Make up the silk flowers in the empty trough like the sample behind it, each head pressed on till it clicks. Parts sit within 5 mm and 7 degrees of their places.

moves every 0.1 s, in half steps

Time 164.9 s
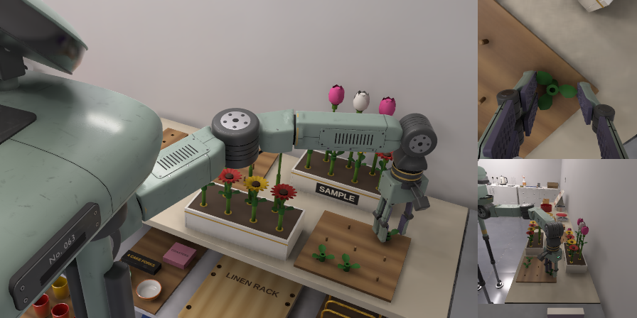C534 R597692468500600500597500524044e506635467

R500490500
R500470500500502500500
R496448501500504500500
R486424502500510500500
R470408504500518500500
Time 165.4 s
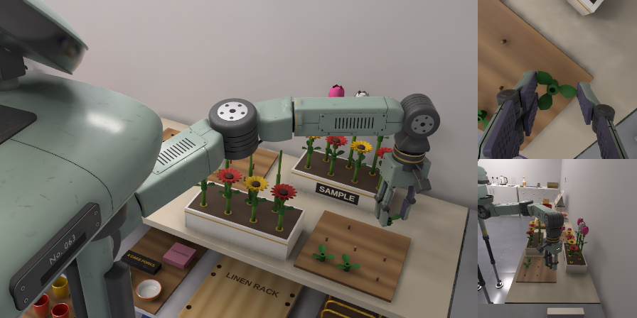C534 R595678469500600500598500518044e505629467

R448406506500524500500
R430418509501526502500
R416430511499528502500
R406436512499530502500
R405442510499528502500
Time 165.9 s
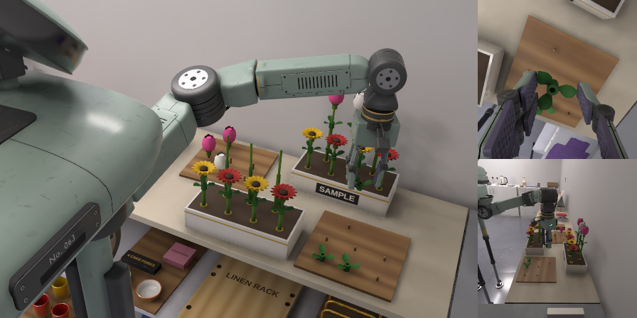C534 R574657471501600501600499492044e488617477

R405444510499528502500
R406444512499528502500
R402442513499528502500
R402442513499528502500
R406446512499526502500
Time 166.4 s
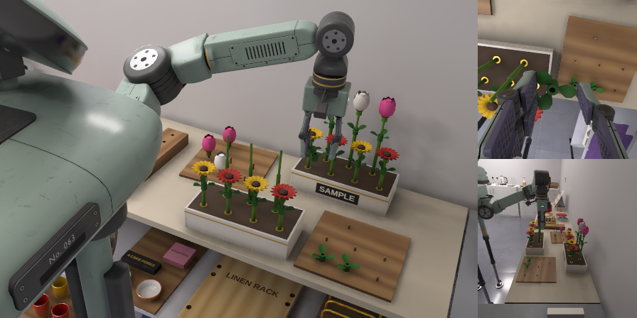C534 R548642474500600501594500467044e465611485

R410452511499522502500
R420464510498516501500
R446488507498508501500
R472508504
R490512501
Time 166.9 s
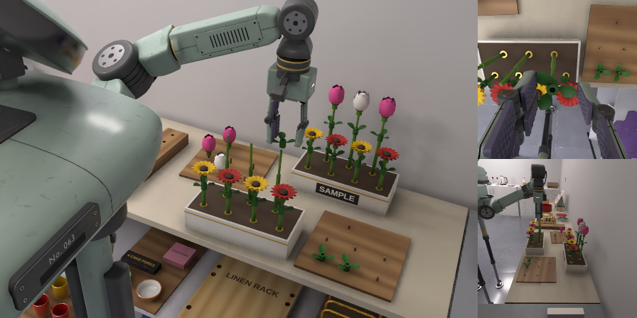C534 R532637476500600500591500458044e450610488

hold
hold
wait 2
R501502502
R501504502499500502500
R501508502
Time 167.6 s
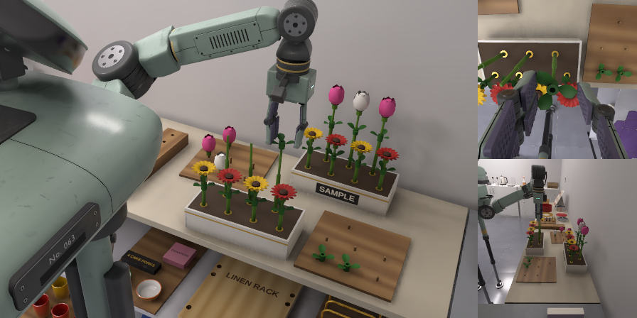C534 R532638476499600499591500458044e450610488

R500510500500500500500
R500512500
R498510501
hold
hold
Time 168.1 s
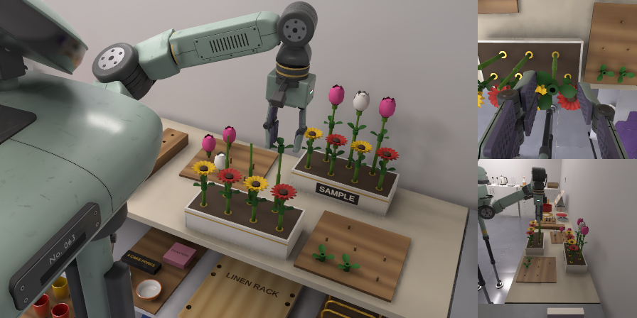C534 R532640476499600499591500458044e449612488

hold
R502524499
R502548499
R500558500
R498552501
